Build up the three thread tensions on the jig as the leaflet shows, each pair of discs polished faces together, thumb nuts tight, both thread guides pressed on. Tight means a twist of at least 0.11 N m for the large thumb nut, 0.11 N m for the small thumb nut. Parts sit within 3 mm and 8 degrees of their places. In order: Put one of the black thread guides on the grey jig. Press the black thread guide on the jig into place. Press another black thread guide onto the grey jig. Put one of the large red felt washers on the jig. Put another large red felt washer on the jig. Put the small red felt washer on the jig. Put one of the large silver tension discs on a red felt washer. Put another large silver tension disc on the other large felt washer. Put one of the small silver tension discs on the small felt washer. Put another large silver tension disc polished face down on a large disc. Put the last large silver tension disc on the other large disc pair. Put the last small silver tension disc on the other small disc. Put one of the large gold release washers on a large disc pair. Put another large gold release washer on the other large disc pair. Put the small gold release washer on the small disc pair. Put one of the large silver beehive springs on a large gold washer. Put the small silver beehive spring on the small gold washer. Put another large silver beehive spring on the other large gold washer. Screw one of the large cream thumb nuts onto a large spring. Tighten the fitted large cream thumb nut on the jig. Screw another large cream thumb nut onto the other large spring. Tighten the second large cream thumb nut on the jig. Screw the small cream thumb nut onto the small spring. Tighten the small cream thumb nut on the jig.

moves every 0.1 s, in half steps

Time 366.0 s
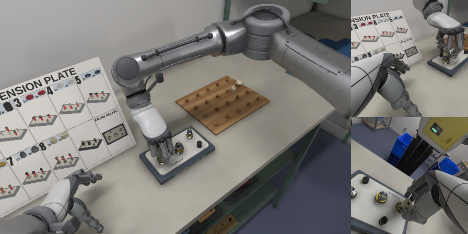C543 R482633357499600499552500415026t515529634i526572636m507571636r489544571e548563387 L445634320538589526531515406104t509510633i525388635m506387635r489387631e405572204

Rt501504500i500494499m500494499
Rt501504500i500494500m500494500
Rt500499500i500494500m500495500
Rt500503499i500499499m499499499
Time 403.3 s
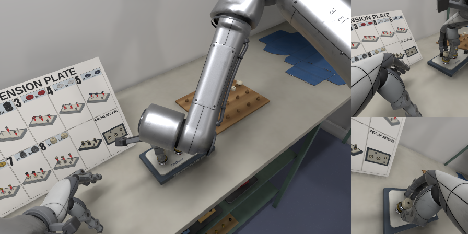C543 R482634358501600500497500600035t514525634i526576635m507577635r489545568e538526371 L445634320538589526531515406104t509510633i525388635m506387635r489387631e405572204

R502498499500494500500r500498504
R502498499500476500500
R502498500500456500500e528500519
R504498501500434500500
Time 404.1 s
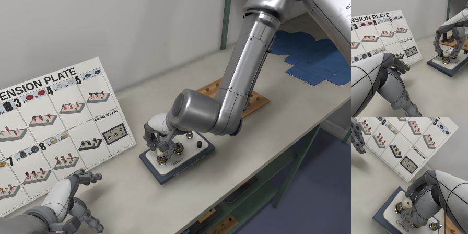C543 R481634358501600502425500566035t514525634i525576635m507577635r489543571e556527381 L445634320538589526531515406104t509510633i525388635m506387635r489387631e405572204

R504498499498414501500e585528539
R504498499498414501500
R502498500498414501500
R502500500498414501500
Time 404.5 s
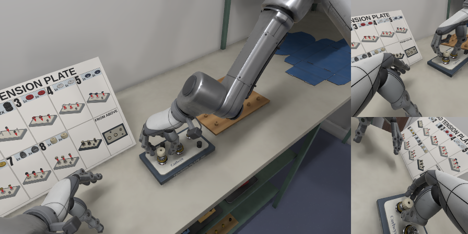C543 R481634358501600502401501511035t514525634i525576635m507577635r489543571e569530386 L446634320537589526531515406104t509510633i525388635m506387635r489387631e405571204

R502498500498414501500
R502498500498414501500
R502498500498414501500
R502496499498414500500e453488483
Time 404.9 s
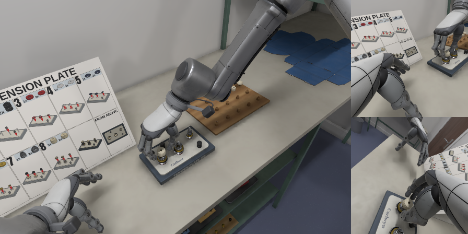C543 R481634357499600501413500451035t514525634i525576635m507577635r489543571e568527384 L445634320537589526531515406104t509510633i525388635m506387635r489387631e405571204

R502496499498416500500
R502498499498416500500e453528499
R500498498498414500500e458552511
R502500500500414498500e459570515
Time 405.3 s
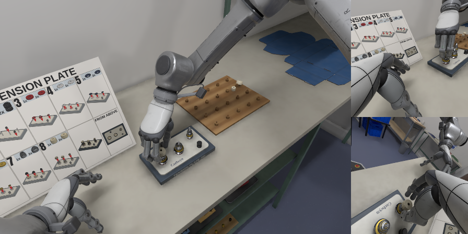C543 R481634357498600501456499410035t514525634i525576635m507577635r489543571e560531383 L445634320537589526531515406104t509510633i525388635m506387635r489387631e405572204

R501502502501414496500e449564506
R501500502500416498500
R502498499499414498500
R502498499500414498500
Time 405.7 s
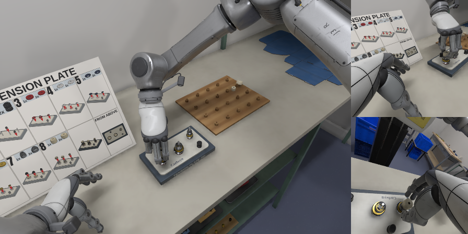C543 R482634357498600499516500401035t514525634i525576635m507577635r489543571e549540383 L445634320537589526531515406104t509510633i525388635m506387635r489387631e405572204

R500498498500422498500
R500498498500438498500
R502498499500458498500e456504477
hold
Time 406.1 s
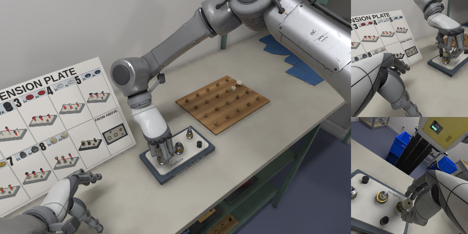C543 R482634357499600499552500415035t514525634i525576635m507577635r489543571e539542378 L445634320538589526531515406104t509510633i525388635m506387635r489387631e405571204

hold
hold
hold
Rt500502500i500498500m500498500
Rt501504500i500496500m500496500
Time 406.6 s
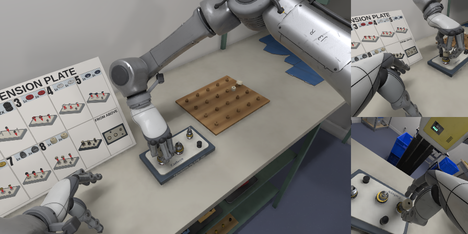C543 R482634357499600499552500415033t515526634i525575635m507576635r489543571e538541378 L445634320538589526531515406104t509510633i525388635m506387635r489387631e405571204

Ri500496500m500496500
R504500499t501503500i500496500m500496500
Rt500503500i500495500m500496500
Rm500496500
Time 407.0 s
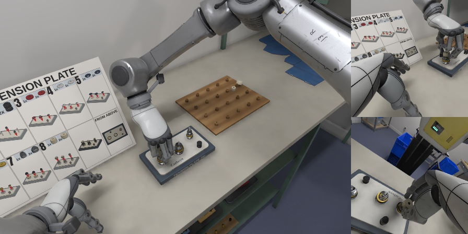C543 R482634357499600499552500415024t515530634i525569635m507570635r489543571e538541378 L445634320538589526531515406104t509510633i525388635m506387635r489387631e405571204

Rt500503500i500495500m500496500
Rt501503500i500495500m500496500
Rt500499500i500495500m500496500
Rt500501500i500499500m500499500
Rt500506499i500498499m500499499r500500499
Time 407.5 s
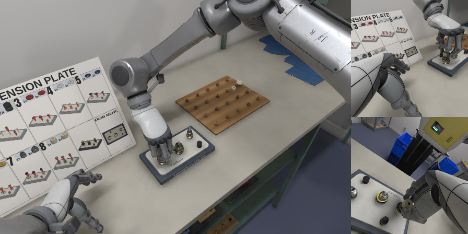C543 R482634357499600499552500415020t515530634i526565636m507567635r489543571e538541378 L445634320538589526531515406104t509510633i525388635m506387635r489387631e405571204

Rt501510498i499497499m500498499r500500497
Rt501509498
Rt501509498i499495499m500495499r500500497
R502498499500504500500t501508498r500500497
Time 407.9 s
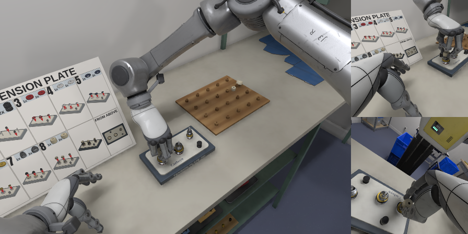C543 R482634357499600499552500415018t516532634i525565636m507567635r489543568e538541378 L445634320538589526531515406104t509510633i525388635m506387635r489387631e405571204

R502498499500514500500t501508498r500500497
R502500499500528500500t501509498r500501497
R502500499500542500500
R502500499500550500500t501509498m499496498r500501497
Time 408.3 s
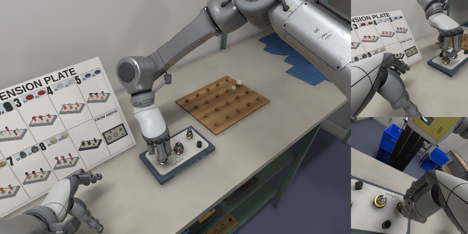C543 R482634357500600500531500405018t515532634i526564636m507567635r489544564e542541380 L445634320538589526531515406104t509510633i525388635m506387635r489387631e405571204

R504500499500552502500
R504500501500552502500
R502498500500554502500t501509498r500501498
R502498500500554500500
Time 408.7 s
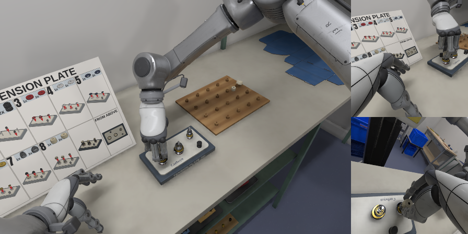C543 R481634357499600500498500400018t515532634i526564636m507567635r489545562e551540384 L445634320538589526531515406104t509510633i525388635m506387635r489387631e405571204

R504498501500554502500e538488511
R504498501500554502500t501509498r500501499
R502498500500554502500
R502498500500552502500
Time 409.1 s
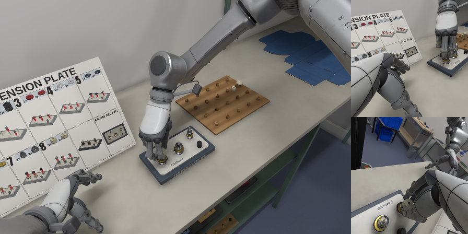C543 R481634357499600500456500410017t516532634i526565636m507567635r489546560e559536386 L445634320538589526531515406104t509510633i525388635m506387635r489387631e405571204

R502498500500552502500
R502498499500554502500t500508498
R502498499500554500500
R502498499500552500500
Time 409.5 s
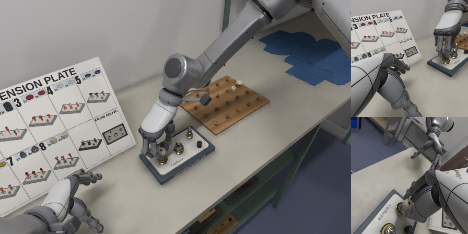C543 R481634357500600500425500433017t516532634i526565636m507567635r489546560e566533386 L445634320538589526531515406104t509510633i525388635m506387635r489387631e405571204

R502498500502552500500
R502498500501554502500
R504498499501554502500t500508498i499495498
R504498499500552500500t500508498
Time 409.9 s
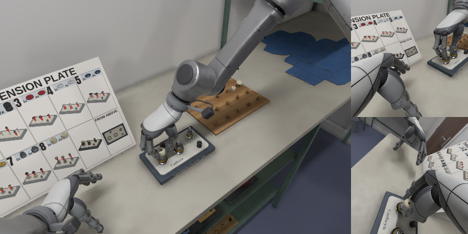C543 R481634357499600501406500466017t516533634i526565636m507568635r489546560e569529385 L445634320538589526531515406104t509510633i525388635m506387635r489387631e405571204

R504498501500552500500t500508498
R502498500502552500500t500507498
R502498499502554500500t500507498
R502498499502554500500t500507498e480490489
